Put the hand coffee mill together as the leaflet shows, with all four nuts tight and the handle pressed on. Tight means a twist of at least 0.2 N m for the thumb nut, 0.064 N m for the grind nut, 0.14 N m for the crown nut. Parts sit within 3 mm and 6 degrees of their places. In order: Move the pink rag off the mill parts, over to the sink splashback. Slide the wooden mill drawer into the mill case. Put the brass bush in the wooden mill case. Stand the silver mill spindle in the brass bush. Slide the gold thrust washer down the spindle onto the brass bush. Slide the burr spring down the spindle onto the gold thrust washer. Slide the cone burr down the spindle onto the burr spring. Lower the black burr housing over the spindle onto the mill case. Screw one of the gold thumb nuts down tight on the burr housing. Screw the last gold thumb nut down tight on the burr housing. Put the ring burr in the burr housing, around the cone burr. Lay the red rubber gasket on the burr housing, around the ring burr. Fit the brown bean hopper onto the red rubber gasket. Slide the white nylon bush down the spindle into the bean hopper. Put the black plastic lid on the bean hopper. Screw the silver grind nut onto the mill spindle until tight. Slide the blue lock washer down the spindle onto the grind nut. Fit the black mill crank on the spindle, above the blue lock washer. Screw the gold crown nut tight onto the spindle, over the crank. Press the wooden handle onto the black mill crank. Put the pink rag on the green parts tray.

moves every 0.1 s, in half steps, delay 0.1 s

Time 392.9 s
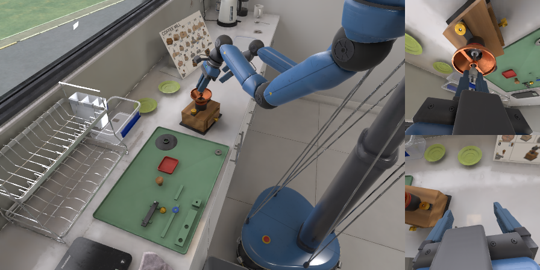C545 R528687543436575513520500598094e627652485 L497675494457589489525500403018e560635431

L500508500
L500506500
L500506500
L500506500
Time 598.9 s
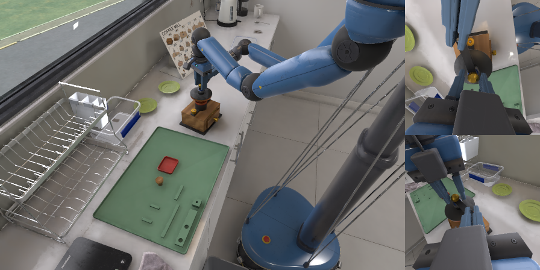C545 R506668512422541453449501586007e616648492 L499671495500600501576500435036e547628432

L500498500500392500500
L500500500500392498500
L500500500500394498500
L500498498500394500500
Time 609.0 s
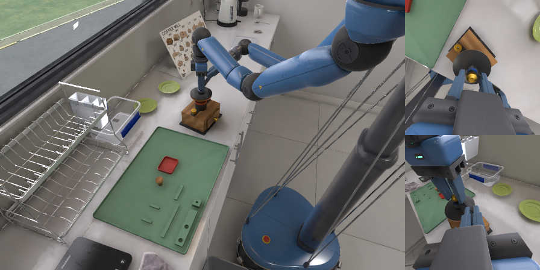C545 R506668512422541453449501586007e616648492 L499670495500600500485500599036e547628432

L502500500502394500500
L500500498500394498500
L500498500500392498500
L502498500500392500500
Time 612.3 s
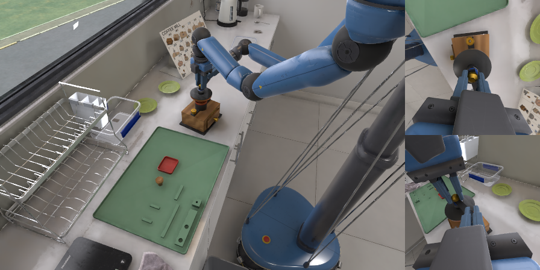C545 R506668512421541454449501586007e616648492 L499671494500600500443500582024e546628432

L500500500502608502500
L500502500500606500500
L500500500500606500500
L500500500500608500500
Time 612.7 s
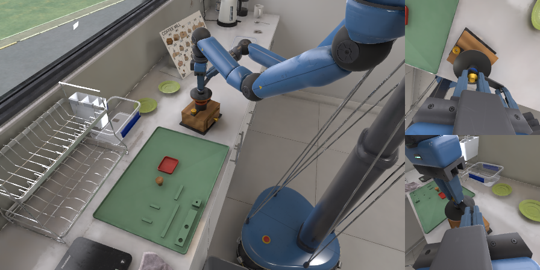C545 R506668512421541454449501586007e616648492 L499671494500600500520500598024e547628432

L500500500500608500500
L500500500500608500500
L500500500500608502500
L502500500500606502500
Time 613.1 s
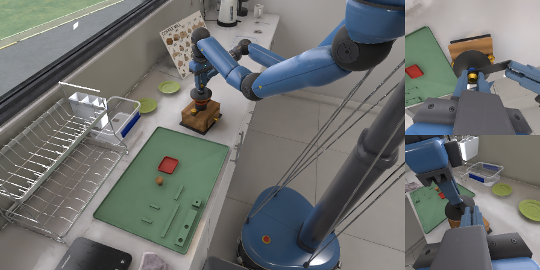C545 R506668512422541453449501586007e616648492 L499671495501600501585499552024e546628432

L502500500500606500500
L500500500500608500500
L500500500500608500500
L500500500502608500500
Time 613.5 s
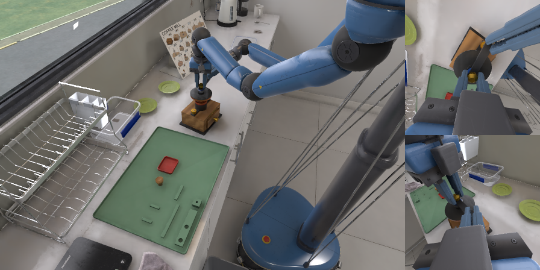C545 R506668512422541453449501586007e616648492 L499671495500600500597500474023e547628432

L500500500502608500500
L500500500500608502500
L500500500500606502500
L500500500502606502500
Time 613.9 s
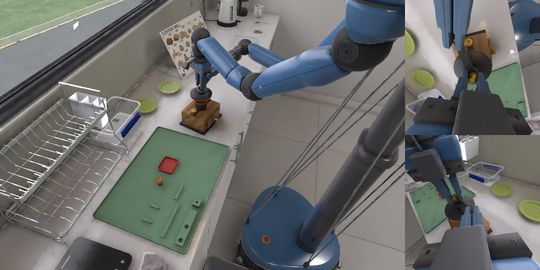C545 R506668512422541453449501586007e616648492 L499671495501600500547500412023e546628432

L500500500502608500500
L500500502502604500500
L500500502502584500500
L500500502502560502500
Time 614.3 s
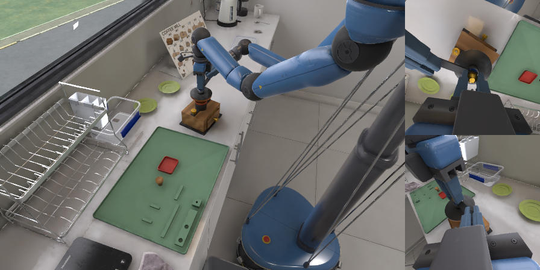C545 R506668512422541453449501586007e616648492 L499671494501600500470500405023e546628432

L500500502502534502500
hold
hold
L500500500500500500514
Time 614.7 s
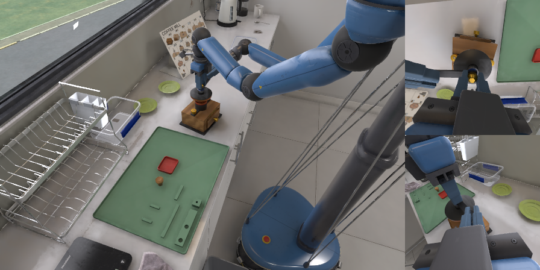C545 R506668513422541453449501586007e616648492 L499671494500600500443500418023e547628432

L500500500500500500513
L500500502502498500500
hold
hold
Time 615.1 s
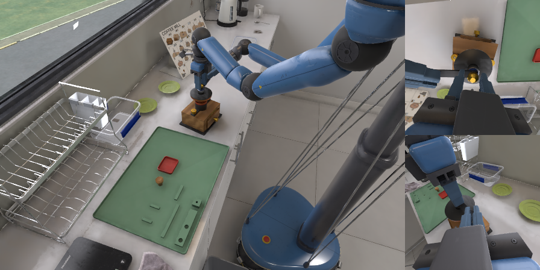C545 R506668512422541453449501586007e616648492 L499671495500600500444500417036e547628432

hold
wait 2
L500500498500478500500
L500500498500452500500
L500498500500424500500
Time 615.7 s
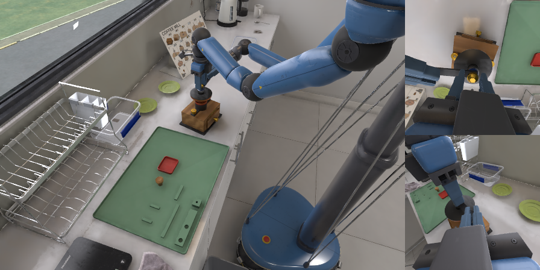C545 R506668512422541453449501586007e616648492 L499671495500600500454500411036e547628432

L500498500500404500500
L502498500500396500500
L502500500500392498500
L500500500500392498500
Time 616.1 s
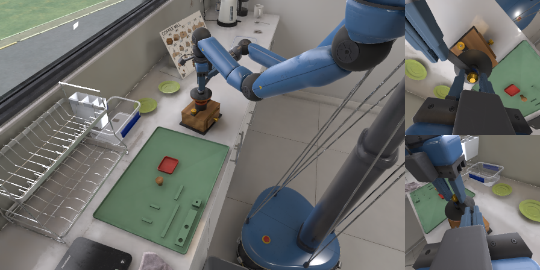C545 R506668512422541453449501586007e616648492 L499671495500600501524501403036e547628432

L498498498500392500500
L500498498500392500500
L500500498500394500500
L500500500500394498500
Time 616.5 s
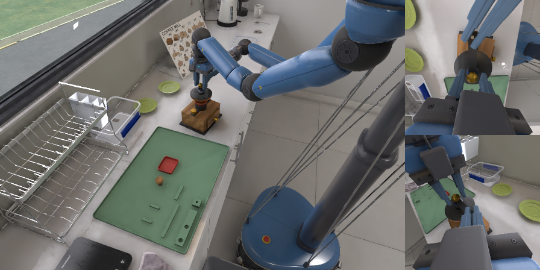C545 R506668512422541453449501586007e616648492 L499671495500600501587500451036e547628432

L502500500500392498500
L500498500500392500500
L500500500498394500500
L500500500500394498500
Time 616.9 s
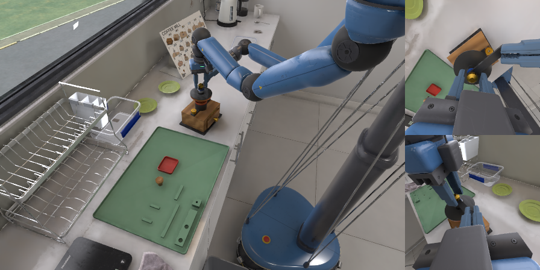C545 R506668512422541453449501586007e616648492 L499671495500600501595500530036e547628432

L500500500500392500500
L500500498500392500500
L502498500500394500500
L500498500500392500500
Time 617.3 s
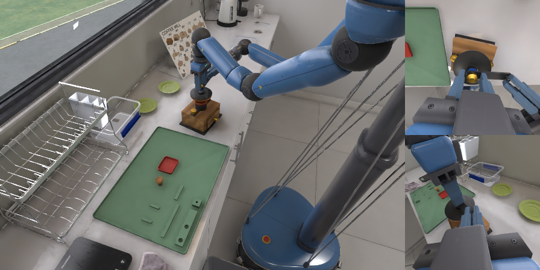C545 R506668512422541453449501586007e616648492 L499671495500600500544500590036e547628432

L500500500500392500500
L500500500500394498500
L500500498500394498500
L500498498500392500500
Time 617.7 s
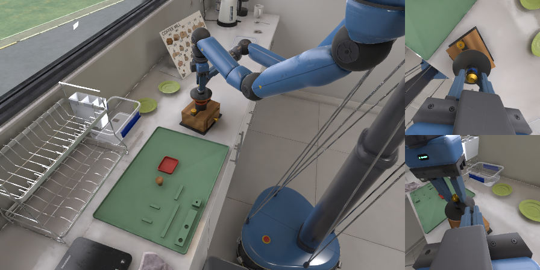C545 R506668512422541453449501586007e616648492 L499671494500600500456500590036e546628432

L502500500500392500500
L502500500500394500500
L500500500500392500500
L500500500500392500500
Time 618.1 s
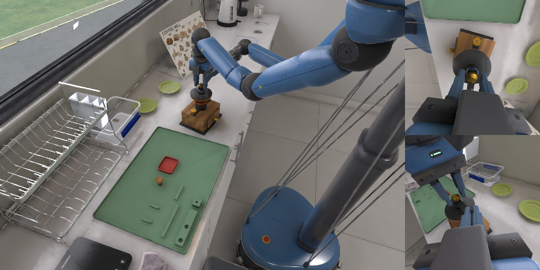C545 R506668512422541453449501586007e616648492 L499671494500600500408500539036e547628432

L500500500500398500500
L500498500500416500500
L500498500500440500500
L502498500500468500500
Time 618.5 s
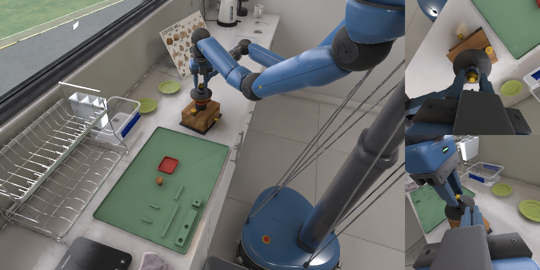C545 R506668512422541453449501586007e616648492 L499671495500600500404500471036e547628432

hold
L500500498500498500500
hold
L500500500
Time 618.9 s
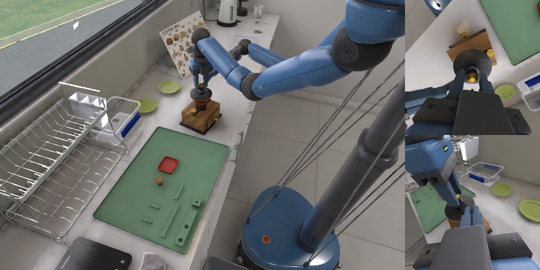C545 R506668512422541453449501586007e616648492 L499671494500600500408500462036e547628432

L500500500500500500465
hold
hold
hold
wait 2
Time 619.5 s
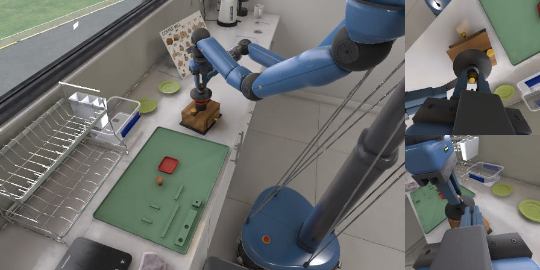C545 R506668512422541453449501586007e616648492 L499671494500600500408500462024e546628432

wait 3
L502500500500504500500
L502500500500524500500
L502500500500548500500
L500500500500574500500
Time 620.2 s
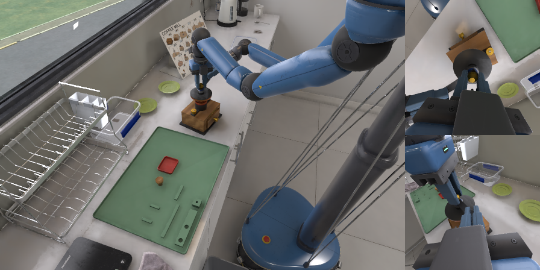C545 R506668512422541453449501586007e616648492 L499671495500600500404500474024e547628432

L500500500500596500500
L500500500500606500500
L500498500502606502500
L500498500502606502500
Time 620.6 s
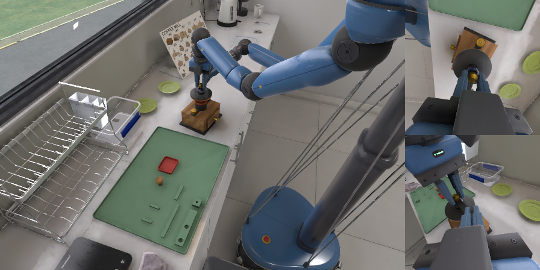C545 R506668512422541453449501586007e616648492 L499671495500600500410500544024e546627432

L500498500500608502500
L500498500500608502500
L500498500500608500500
L500498500500606500500
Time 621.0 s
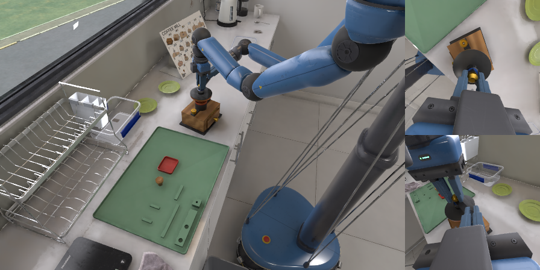C545 R506668512422541453449501586007e616648492 L499671494500600500470500595024e547628432

L500498500502606500500
L500498500502608500500
L500498500500608500500
L500498502500608502500
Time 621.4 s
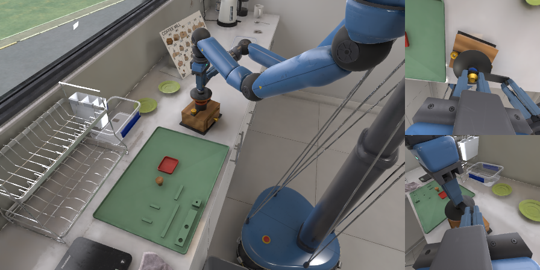C545 R506668512422541454449501586007e616648492 L499671495500600500557500582024e547628432

L500498502502608502500
L500500502502608500500
L500500500500608500500
L500498500500608502500
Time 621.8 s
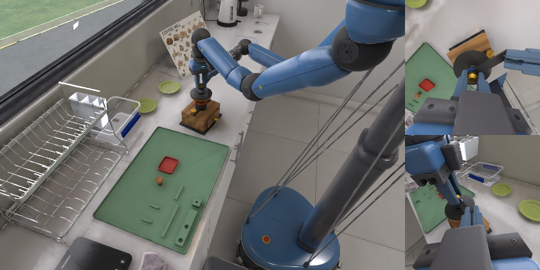C545 R506668513421541454449501586007e616648492 L499671495500600501597499524024e547628432

L500498500500608502500
L500500500500606502500
L500500500500606502500
L500500500500608502500
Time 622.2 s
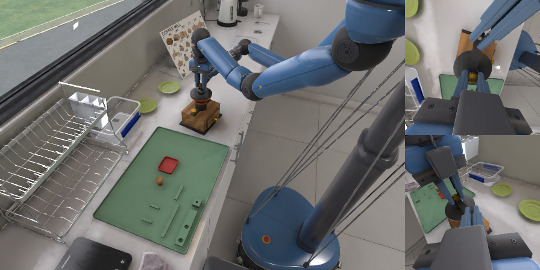C545 R506668513422541453449501586007e616648492 L499671495501600500584500446023e547628432

L500500500502608502500
L498500500502608500500
L498500500500608500500
L498500500502606502500
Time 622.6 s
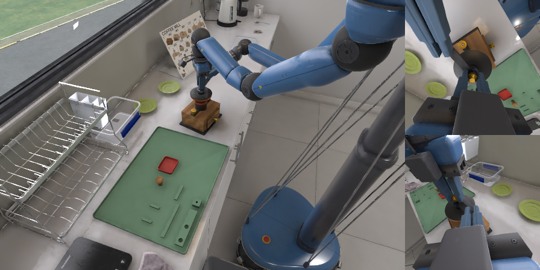C545 R506668512422541453449501586007e616648492 L499671495501600500519500402023e546628432

L500498500502604502500
L500498500502584502500
L500500500502560502500
L500500500500534500500
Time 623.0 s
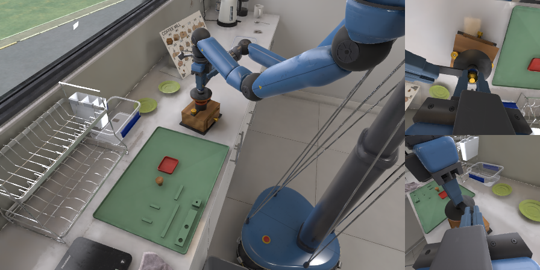C545 R506668512422541453449501586007e616648492 L499671494500600500452500412023e547628432

hold
hold
L500498500500500500514
L500498500500500500513
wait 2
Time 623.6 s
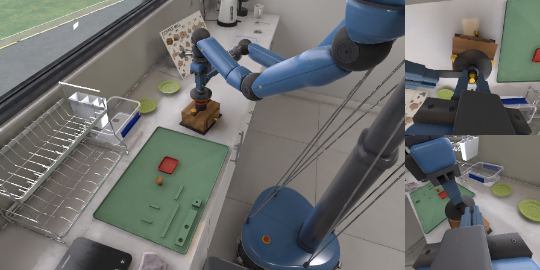C545 R506668512422541453449501586007e616648492 L499671494501600500443500418023e546628432

hold
hold
hold
hold
L500500500500476500500
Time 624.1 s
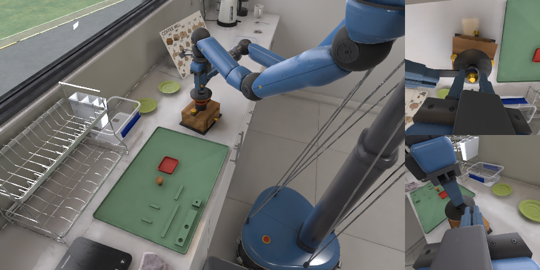C545 R506668512422541453449501586007e616648492 L499671495501600500443500418036e546628432

L500500500500450500500
L500500500500424500500
L502500498500404500500
L502500498500396500500
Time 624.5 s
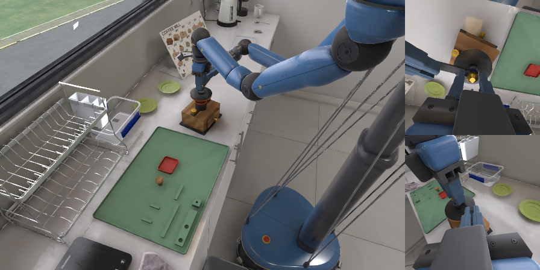C545 R506668512422541453449501586007e616648492 L499671495501600500484500401036e547628432

L500498498500394500500
L500498500500392500500
L502500500500392500500
L502500502500392500500
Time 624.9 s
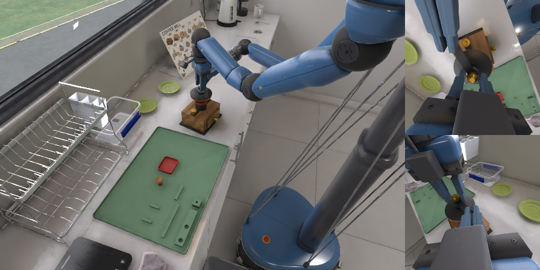C545 R506668512422541453449501586007e616648492 L499671495500600501552500415036e547628432

L500500500500394500500
L500498500500394498500
L500500498500392498500
L500498500500392500500
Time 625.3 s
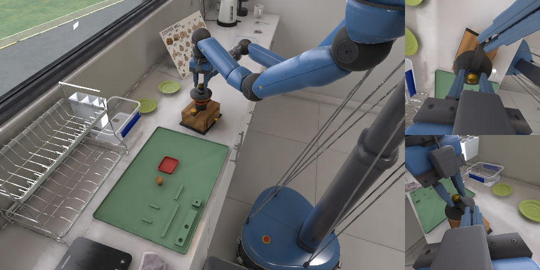C545 R506668512422541453449501586007e616648492 L499671495500600501598500479036e547628432

L500498500500394500500
L502498500500394500500
L500500498500392498500
L500500498500392498500
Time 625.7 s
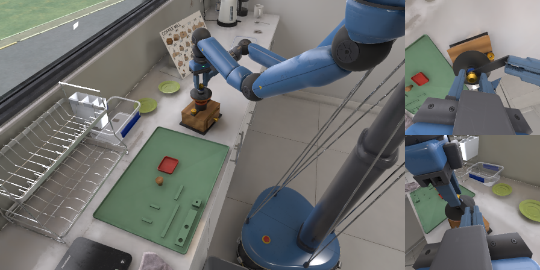C545 R506668512422541453449501586007e616648492 L499671495500600501582500557036e547628432

L500500498500392500500
L500500500500394500500
L500500500500394500500
L500498500500392500500
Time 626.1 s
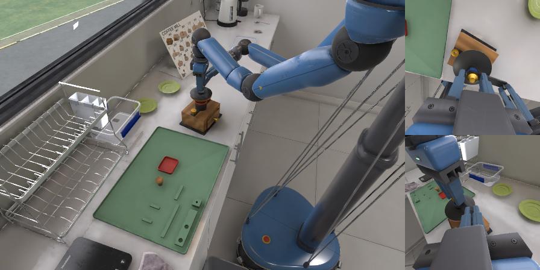C545 R506668512422541453449501586007e616648492 L499671494500600501515500599036e547628432

L502498500500392500500
L500498500500392500500
L500498500500392498500
L500500500500392498500
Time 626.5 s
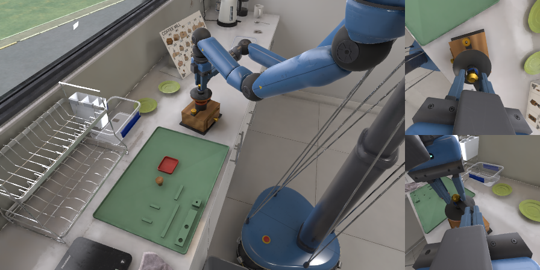C545 R506668512422541453449501586007e616648492 L499671494500600500438500579036e547628432

L500500500500394500500
L500500500500394500500
L502500500500396500500
L502500498500414500500
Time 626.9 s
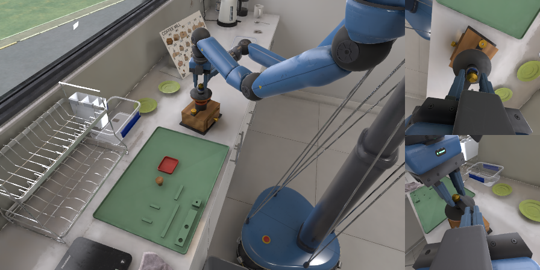C545 R506668512422541453449501586007e616648492 L499671495500600500400500509036e546628432

L500498498500440500500
L500498500500468500500
hold
hold
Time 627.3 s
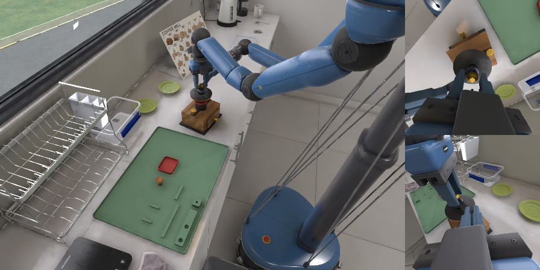C545 R506668512422541453449501586007e616648492 L499671495500600500408500462036e547628432

hold
L500500498500500500465
hold
hold
hold
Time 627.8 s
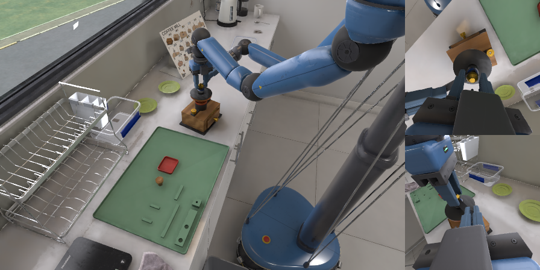C545 R506668512422541453449501586007e616648492 L499671494500600500408500462028e547628432

hold
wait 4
L502500500500504500500
L502500500500522500500
L502500500500544500500
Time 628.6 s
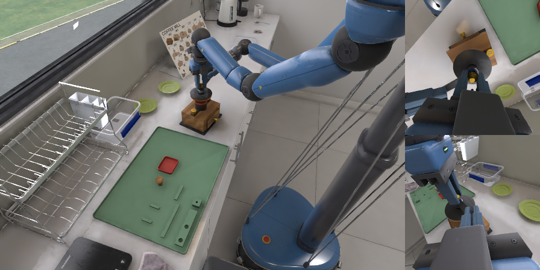C545 R506668512422541453449501586007e616648492 L499671494500600500406500465024e547628432

L500500500500570500500
L500500500500590500500
L500500500500598500500
L500500500500600500500
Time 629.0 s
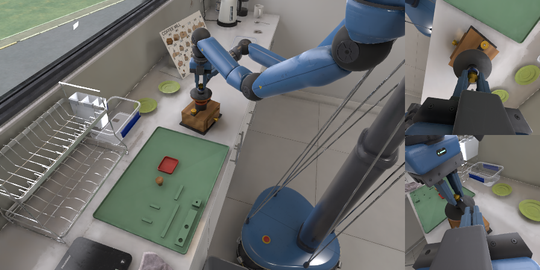C545 R506668513422541453449501586007e616648492 L499671494500600500402500521024e547628432

L500500500502602502500
L500500500502602502500
L500500500500600502500
L500500500500600500500
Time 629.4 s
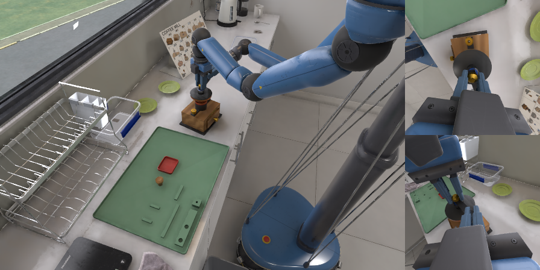C545 R506668512422541453449501586007e616648492 L499671494500600500444500583024e547628432

L500500500500602500500
L500500500500598500500
L500500500500580500500
L500500500502558500500
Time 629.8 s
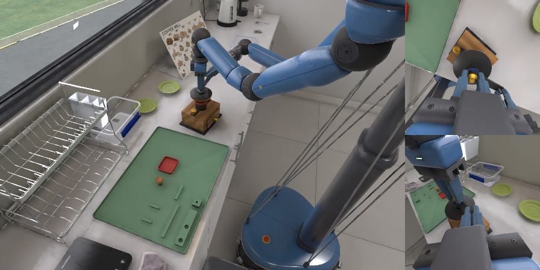C545 R506668512422541453449501586007e616648492 L499671494500600500514500599024e547628432

L500500500502530500500
L500500500500510500500
hold
hold
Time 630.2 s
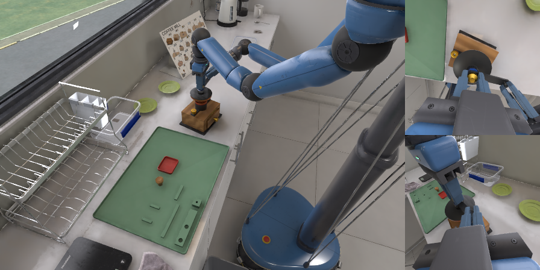C545 R506668512422541453449501586007e616648492 L499671495500600500534500594024e547628432

hold
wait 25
L500500500500542500500
L500500500500584500500
L500500500500598500500
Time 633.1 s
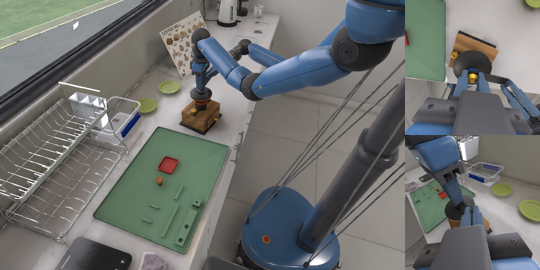C545 R506668512422541453449501586007e616648492 L499671495500600500545500589024e547628432

L500500500502600502500
L502500500502600502500
L502500500500592500500
L500500500500560500500
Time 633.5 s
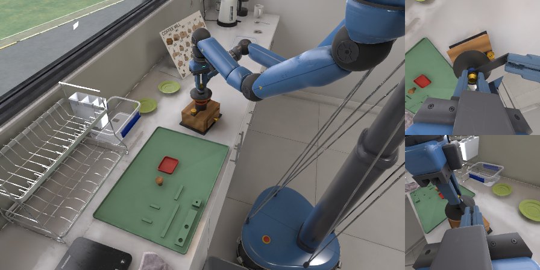C545 R506668512422541453449501586007e616648492 L499671495500600501594500535023e547628432

hold
hold
hold
hold
hold
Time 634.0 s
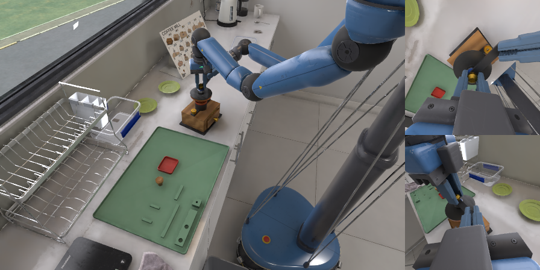C545 R506668512422541453449501586007e616648492 L499671495500600501600500510023e547628432

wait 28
L502500500500516500500
L500500500500530500500
L500500500500540500500
L500500498500544502500
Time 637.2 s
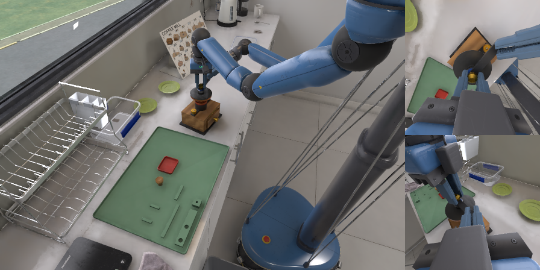C545 R506668512422541453449501586007e616648492 L499671495501600501600499499023e547628432

L502500498500540502500
R498498500502500502500 L502500500500532500500
hold
L502500500500508500500
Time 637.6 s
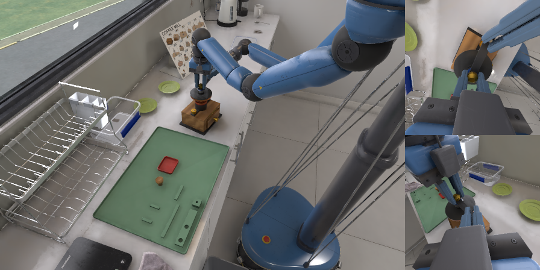C545 R506668512422541453449501586007e617648492 L499671495500600501596500473024e547628432

hold
hold
hold
hold
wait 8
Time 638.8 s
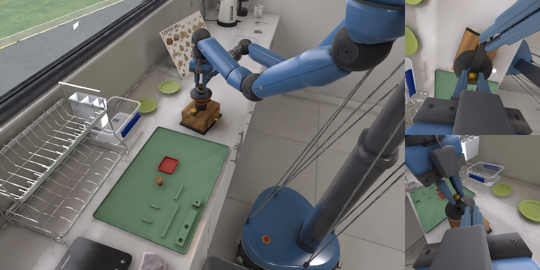C545 R506668512422541453449500586007e617648492 L499671495500600501595500470024e547628432

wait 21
L502500500500500500515
L502500500500500500512
hold
hold
hold
R500500500
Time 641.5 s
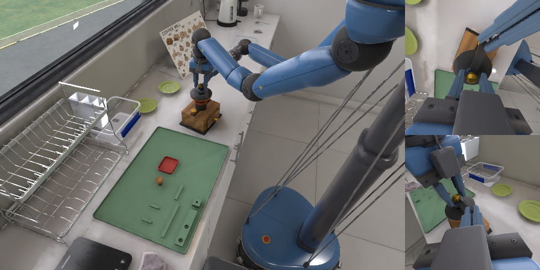C545 R506668512422541453449500586007e616648492 L499671495500600500595500470036e547628432

hold
hold
L500492500
L500484500
